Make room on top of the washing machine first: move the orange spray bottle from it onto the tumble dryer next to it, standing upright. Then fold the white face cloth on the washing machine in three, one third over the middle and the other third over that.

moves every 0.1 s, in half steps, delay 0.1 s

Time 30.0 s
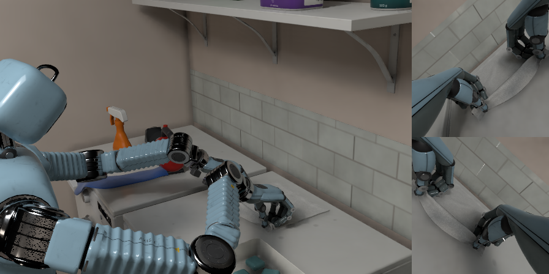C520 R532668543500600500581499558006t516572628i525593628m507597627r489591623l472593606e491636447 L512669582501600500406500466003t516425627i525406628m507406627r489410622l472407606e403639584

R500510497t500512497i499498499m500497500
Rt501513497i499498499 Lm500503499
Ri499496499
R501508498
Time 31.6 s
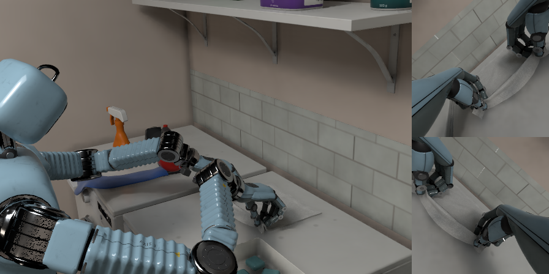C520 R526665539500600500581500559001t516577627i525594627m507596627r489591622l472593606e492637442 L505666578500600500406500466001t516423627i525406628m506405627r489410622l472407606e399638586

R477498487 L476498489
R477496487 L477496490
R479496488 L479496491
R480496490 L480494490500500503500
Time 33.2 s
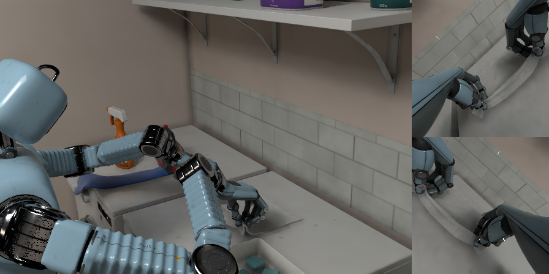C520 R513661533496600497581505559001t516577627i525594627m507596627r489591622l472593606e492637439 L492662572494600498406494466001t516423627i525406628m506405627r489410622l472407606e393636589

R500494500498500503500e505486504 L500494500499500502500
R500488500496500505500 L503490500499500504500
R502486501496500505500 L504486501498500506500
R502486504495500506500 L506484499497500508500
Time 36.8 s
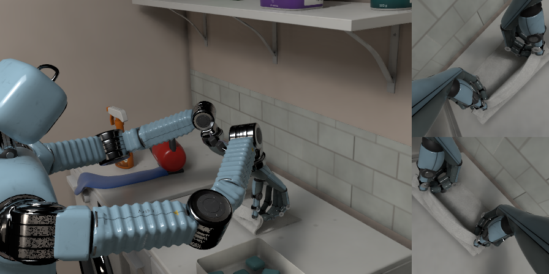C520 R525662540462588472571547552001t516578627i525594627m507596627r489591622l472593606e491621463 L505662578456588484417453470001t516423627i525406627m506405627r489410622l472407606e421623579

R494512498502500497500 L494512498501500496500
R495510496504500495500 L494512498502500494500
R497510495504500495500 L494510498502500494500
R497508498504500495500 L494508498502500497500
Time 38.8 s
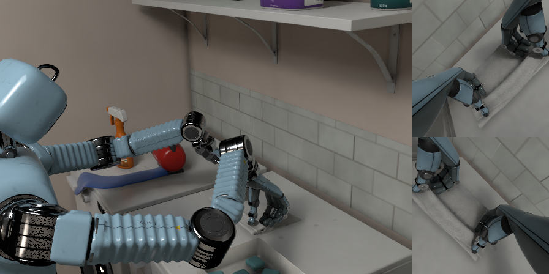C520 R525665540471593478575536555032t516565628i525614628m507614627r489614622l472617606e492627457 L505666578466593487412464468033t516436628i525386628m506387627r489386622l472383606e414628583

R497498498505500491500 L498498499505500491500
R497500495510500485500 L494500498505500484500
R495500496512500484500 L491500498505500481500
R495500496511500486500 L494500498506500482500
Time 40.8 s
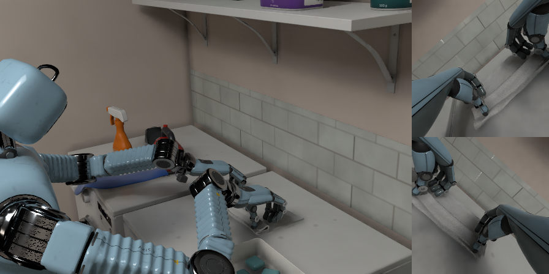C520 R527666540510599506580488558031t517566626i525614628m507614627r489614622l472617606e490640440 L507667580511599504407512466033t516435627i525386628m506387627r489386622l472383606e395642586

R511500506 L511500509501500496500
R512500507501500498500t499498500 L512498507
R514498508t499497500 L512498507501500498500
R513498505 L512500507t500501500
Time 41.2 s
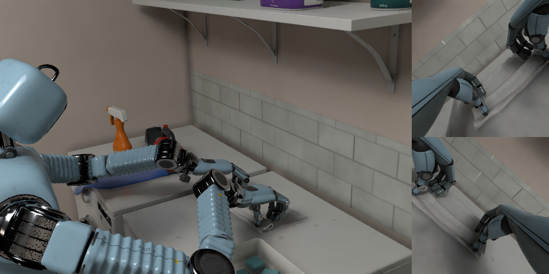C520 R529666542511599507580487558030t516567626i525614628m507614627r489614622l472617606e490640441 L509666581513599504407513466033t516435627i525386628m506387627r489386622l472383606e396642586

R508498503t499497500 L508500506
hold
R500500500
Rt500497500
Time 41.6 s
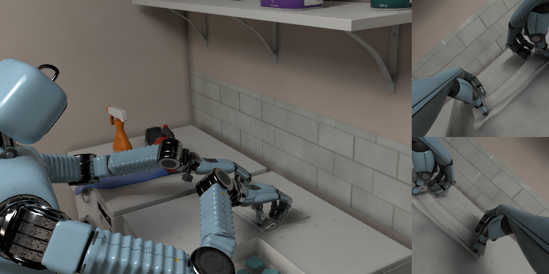C520 R531666542511599507580487558032t516565627i525614628m507614627r489614622l472617606e490640442 L511666582513599505407514466033t516436627i525386628m506387627r489386622l472383606e397642585

hold
Rt500498500
R498496499501500498500 L498496499
R498492499 L498492499501500498500
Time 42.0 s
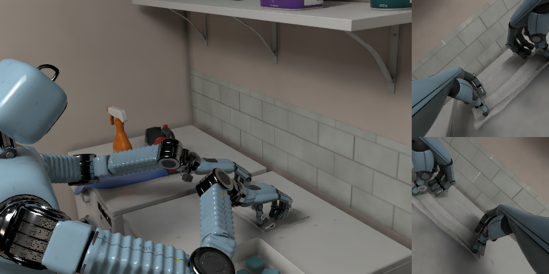C520 R531666542511599508580487558033t516564627i525614628m507614627r489614622l472617606e490640442 L511666582513599505407514466033t516436627i525386628m506387627r489386622l472383606e397642585

R500488497501500498500 L497488498501500496500
R497486498502500497500t501500500 L498484496
R497486498502500497500t500501500 L498484496501500498500
R497486498 L498486496502500497500t500499500
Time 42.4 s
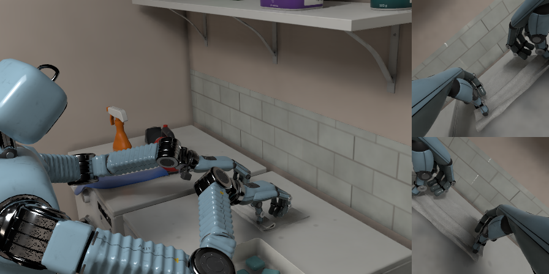C520 R530663542513599509580484558033t516564627i525614628m507614627r489614622l472617606e490639441 L510663582515599506407516466033t516436627i525386628m506387627r489386622l472383606e396641586

R498488499501500498500 L497492498t500499500
Lt500499500
Lt500501500
hold
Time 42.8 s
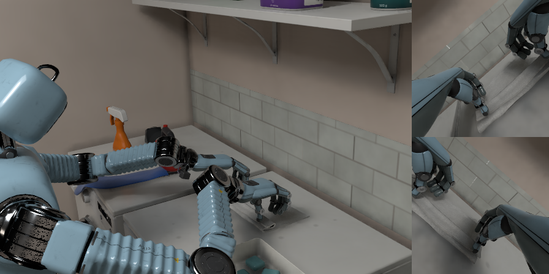C520 R530662542514599510580483558032t516565627i525614628m507614627r489614622l472617606e491639441 L510662581516598506408517466032t516435627i525386628m506387627r489386622l472383606e396641586

hold
R494498501501498498500t500505501i500495500m500495500r500495500l500495500 L497498495500502497500t500495502i500505500m500505500r500505500l500505500
R489498501502498497500 L493498489t500495501
R486500502501498496500i500495500m500495500r500495500l500495500 L490500487501502496500t500497500i500505500m500505500r500505500l500505500
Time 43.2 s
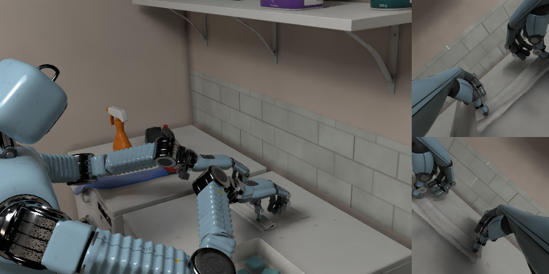C520 R529661542515598511579482558024t516569628i525610628m507610627r489611622l472613606e490640440 L509662580517598506407518467025t516431628i525390628m506390627r489390622l472387606e395642586

R485502503502496497500t500505499i500495500m500495500r500495500l500495500 L490500487502504494500t500495499i500505500m500505500r500505500l500505500
R485500503504496495500i500495500m500495500r500495500l500495500 L490502490502504497500t500495498i500506500m500505500r500505500l500505500
R486500502504496495500t500504499i500495500m500495500r500495500l500495500e501500493 L492502491502504497500i500506500m500505500r500505500l500505500
R486502502502496497500i500494500m500495500r500495500l500495500e499500494 L492502491501504496500t500498499i500506500m500505500r500505500l500505500
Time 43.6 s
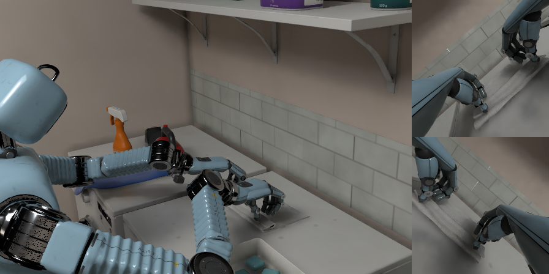C520 R527662543518598513577478560015t516573627i525605628m507605627r489605622l472608606e490641439 L508662578520598507407522470015t516427627i525396628m506395627r489395622l472392606e393643586

R488502503i500495500m500495500r500495500l500495500 L493502492501502496500m500505500r500505500l500505500
R489504501501498498500t500504500 L495502493
R493506499t500504499i500500499m499500500 L498504496t500501500
R497506498t500501500i500499500m499500500 L500506497500502500500t500497500i500501500
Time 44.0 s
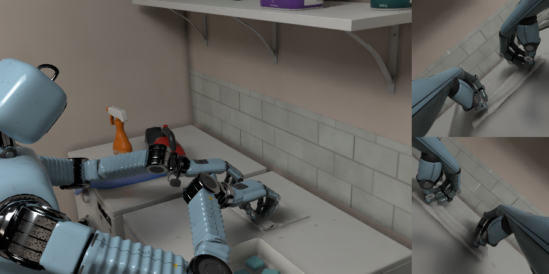C520 R524663543519597514575476561006t516576627i525599628m507599627r489600622l472602606e489642438 L507663577523597507407524471008t516425626i525401628m506401627r489400622l472398606e390645586

R497508500t500500499 L500506497t500497499i499502499
R497510500t500497500m500499500 L498508499t500497500i499500500
R498508499t500499500 L498508499t500499500i500501500e496498502
R500504497t500501500m501500500 Lt500498500i500502500m500501500
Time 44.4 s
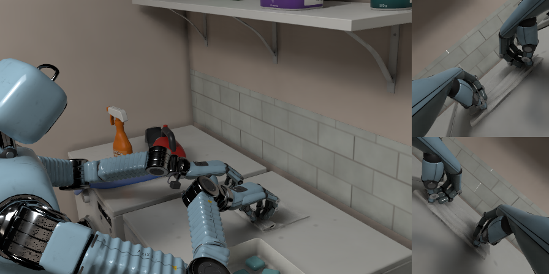C520 R524665543519597514575476561006t516576626i525599628m506599627r489600622l472602606e489643438 L507665576523597507407524472005t516423627i524402627m506401627r489400622l472398606e390645586

Rt500504499i499497499r500494500l500494500 Lt500496498i500504499m500502499r500506500l500506500
Rt500502500i500499500 Lt500499500i500499500m500499500r499500500l501500500
Rt500501500i500501500r500501500l501502500 Lm500499500r500498500l500498500
Lr500497500
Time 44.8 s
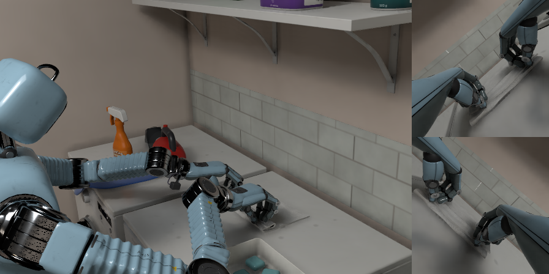C520 R524665543519597515575476561003t516578626i525597627m507599627r489595622l472598606e489643438 L507665576523597507407524472003t516421626i525402627m506401627r488401622l473399606e390645586

Ll500499500
R500502500l500501500 L498502499
R500506500 L498506499
R500510500501500498500 L498510499501500498500
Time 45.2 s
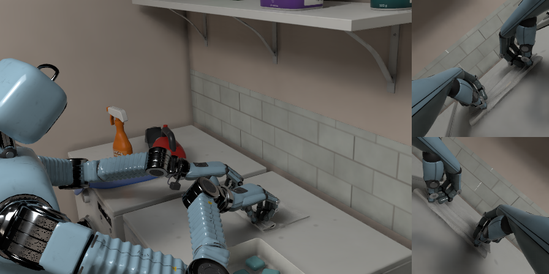C520 R524666543519597514575476561003t516579626i525599627m507599627r489599622l473602606e489644438 L506666576523597507407524472003t516421626i525402627m506401627r489400622l472398606e389645586

R500510500t500491502m500499500r500497500l500497500 L498512499
R500510500501500498500t500497500i500494500m500494500r500491500l500490500 L498510499500500497500
R500512500t500501498i500493499l500491500 L500510500
R500510500 L500508500
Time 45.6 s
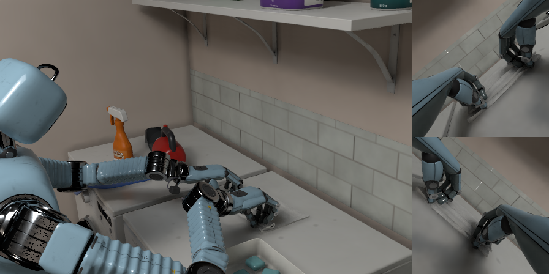C520 R524667543520597516575474561003t516575626i525594627m507595627r489592622l472594606e488645437 L507668576525597507408526472003t516421626i525401627m506401627r489400622l472398606e388647585

R501506498500500500500t500504498i499497499
Li500499500
hold
Lt499501500
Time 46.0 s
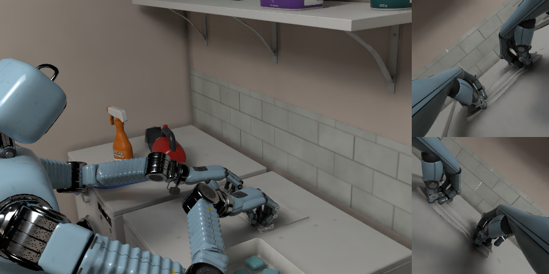C520 R524668544520597516575474561000t516577625i524593627m507594627r489591622l472593606e488645437 L506668576525597508408526472003t517420626i525401627m506401627r489400622l472398606e388647585

Lm500500501
L499504502
hold
Lm500499500
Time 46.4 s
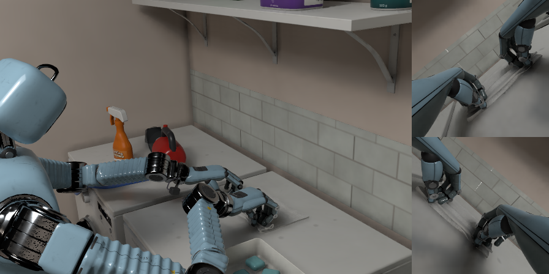C520 R524668543520597516575474561000t516578625i524593627m507594627r489591622l472593606e488645437 L506668576525597507408526472003t516420626i525401627m506401627r489400622l472398606e388647585

Lt500502500
hold
Lt500502501
Lt499502501
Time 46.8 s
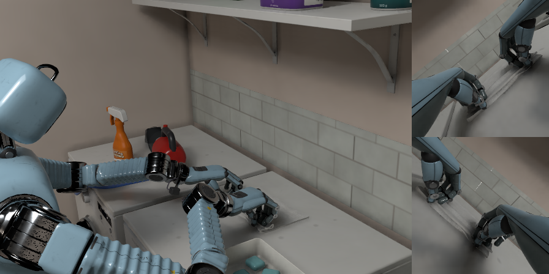C520 R524668543520597516575474561000t516578625i524593627m507594627r489591622l472593606e488645437 L506668576525597507408526472004t516421626i525401627m506401627r489400622l472398606e388647585

L500504500t500497499i500505500m500505500r500505500l500505500
Lt500495498
Lt500496499i500505500m500505500r500505500l500505500
Lt500498500i500505500m500505500r500505500l500505500
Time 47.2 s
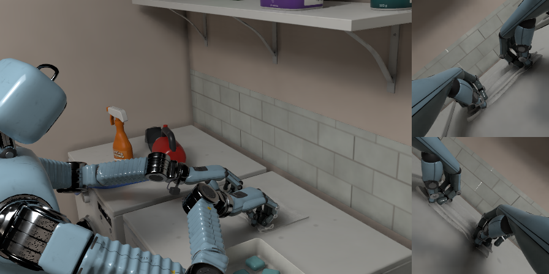C520 R524668544520597516575474561000t516578625i524593627m507594627r489591622l472593606e488645437 L507668576525597508408526472000t516419625i525404627m507403628r489405622l472402606e388647585

Lt500502501i500506500m500500499r500505500l500505500
L498506499t500502500m500500499
Lt500497499i499502499m500502499
Lt500494498i499502499m500503500
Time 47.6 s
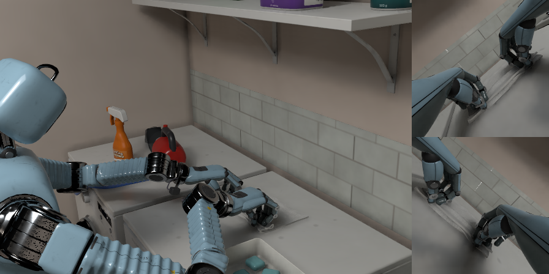C520 R524668543520597516575474561000t516578625i524593627m507594627r489591622l472593606e488645437 L507668576525596508408526472000t516421626i526408628m507404627r489410622l472407606e388647585

Lt500494498m500503500
L499506502
Li499503499
R500502500499500502500 L499504502
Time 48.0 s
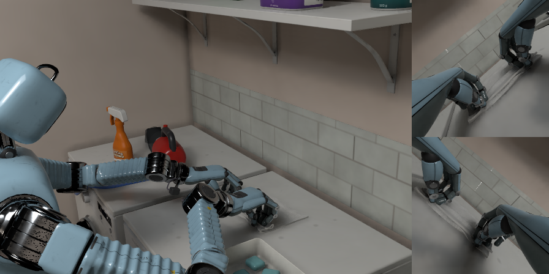C520 R524668543520597516575474561000t516578625i524593627m507594627r489591622l472593606e488645437 L506668576525596508408526472000t516417625i525407627m507404628r489410622l472407606e388647585

R500498500498500503500 L502498501499500504500
R503494500496500505500 L502492501498500506500
R504490501495500506500 L502488501498500509500
R506486502495500506500 L503484502498500509500
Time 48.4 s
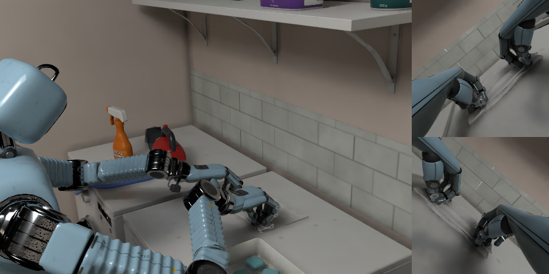C520 R524667544517598513576478562000t516578625i524593627m507594627r489590622l472593606e489643438 L507666576521598506407522472000t516416625i525409627m507406627r489410622l472407606e390645586

R506482502495500506500 L505486504498500509500m500502499
R506484502494500508500 L508486503497500508500
R506488502494500508500 L508486503497500508500
R505490504495500506500 L508488503498500509500t500498499
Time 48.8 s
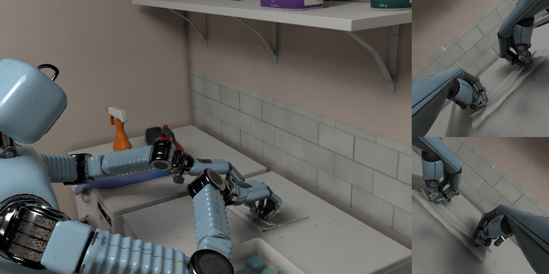C520 R525664544512599510577485562000t516578625i524593627m507594627r489590622l472593606e490640440 L508664577516599504406516471000t516416625i525409627m507407627r489410622l472407606e393642587

R505490504495500506500 L509490502498500509500
R505494504495500506500 L509494502497500508500
R505494504496500505500 L508496503498500506500r500496500l500496500
R502496501
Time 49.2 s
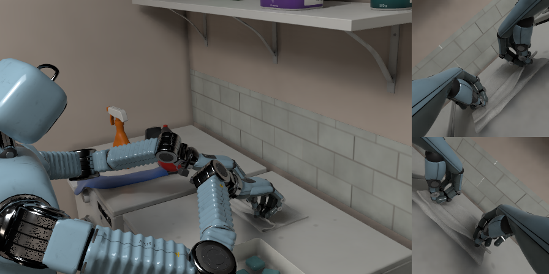C520 R527662545507600506577491563000t516578625i524593627m507594627r489590622l472593606e491637443 L509662578509600503405510471000t516415624i525409627m507407627r489410622l472407606e397638587

hold
hold
hold
hold
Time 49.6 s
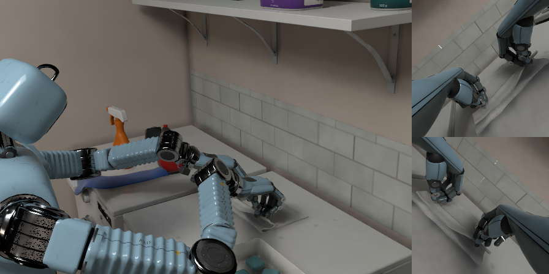C520 R527662545507600505577491563000t516578625i524593627m507594627r489590622l472593606e491636444 L510662578509600503405509471000t516415624i525409627m507407627r489406623l472404606e398638587

hold
R502496501498500503500 L500498500t500500501i500499500m500499501r500498500l500498500
R502492501495500503500 L500496500t500507502i501490501m500491501r500490501l500490501
R503490502495500503500 L497494500501502498500t501513503i501482501m500487501r500484500l501486501
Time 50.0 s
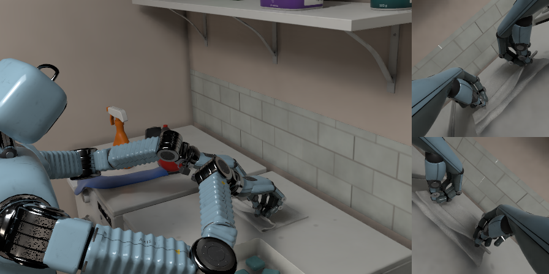C520 R527661545505600504577493563000t516578625i524593627m507594627r489590622l472593606e492636444 L510662578509600503405509471000t516416625i525408627m507406627r489405623l472402606e398638587

R505492504495500506500 L497494500t500518502i500480500m500481500r500487500l500487501
R508492503494500508500 L500494500501502496500r500488499l500488499
R509492505494500508500 L501494498l500492499
R511494506493500509500 L498494499501502498500t500503500
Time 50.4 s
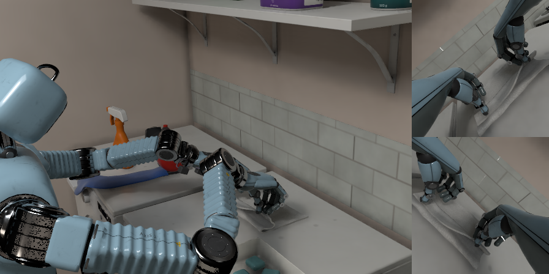C520 R528660546500600499577501563000t516578625i524593627m507594627r489590622l472593606e492632448 L510661578511599503405512472033t516435627i525386627m507386628r489386622l472384607e397638587

R512494507493500509500 L498490499502502497500
R515496507493502509500 L500490497501502496500
R516498505494502508500 L500494497500502497500
R516504505494500508500 L498494499500502497500
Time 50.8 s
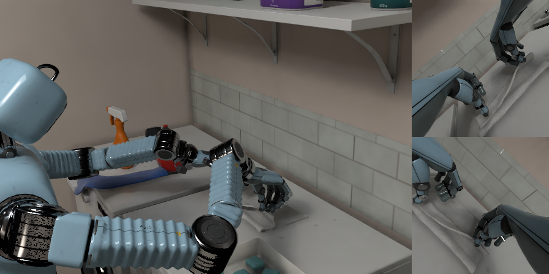C520 R531659547492599493578510562000t516578625i524593627m507594627r489590622l472593606e493628453 L510659578513599504404514474034t516436627i525386627m507385628r489385622l473382606e396637587

R517508508494500508500 L498494499501502496500
R515510510495500506500 L498494499
R514512508495500506500 L497496500501502498500
R512512507496500505500 L498494499501502498500
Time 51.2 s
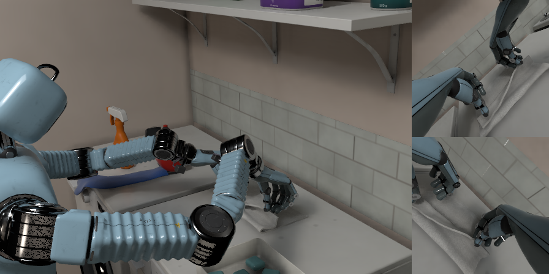C520 R534662549486598488576519562000t516578625i524593627m507594627r489590622l472593606e492625459 L509658578516599504404516475035t516436627i525386627m507385628r489385622l473382606e395637588

R511508506496500502500
R506506502 L500496497
R503502500500500500500
hold
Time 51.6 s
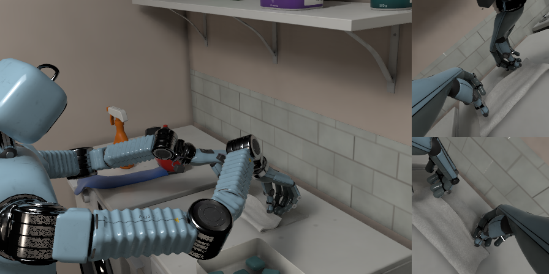C520 R536663549484598486576521562000t516578625i524592627m507594627r489590622l472593606e491624461 L509657578516599504404517476035t516436627i525386627m507385628r489385622l473382606e395637588

hold
L500500500501500498500
hold
R502502501
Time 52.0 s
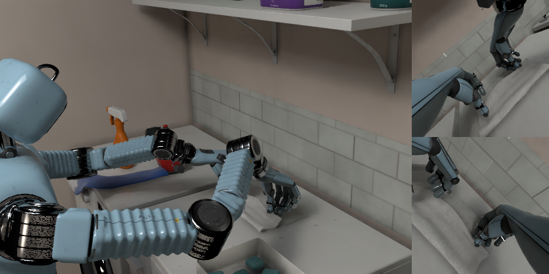C520 R536663549484598487576521562000t516578625i524592627m507594627r489590622l472593606e491624461 L510657578517598505405517476035t516436627i525386627m507385628r489385622l473382606e395638588

R502504504
R502504504
R503504502
R503504502
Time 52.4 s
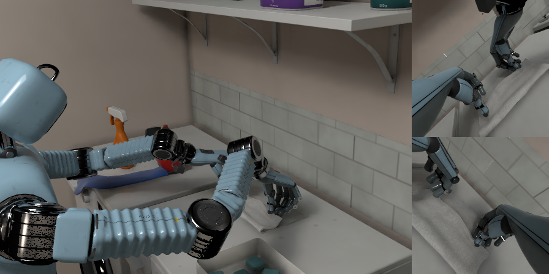C520 R537664550484598487576521562000t516578625i524592627m507594627r489590622l472593606e491625462 L510657578517598505405517476035t516436627i525386627m507385628r489385622l473382606e395638588

R503504502
hold
hold
hold
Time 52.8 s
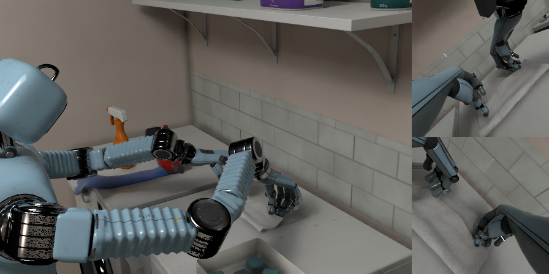C520 R537665551484598487576521562000t516578625i524592627m507594627r489590622l472593606e490625463 L510657578517598505405517476035t516436627i525386627m507385628r489385622l473382606e395638588

hold
R503500500t500499501
R504498501501500498500t500498502i501504501m500504500r500505500l499505501
R506496502504500495500t500493503i501513501m500512500r500515501l498515501
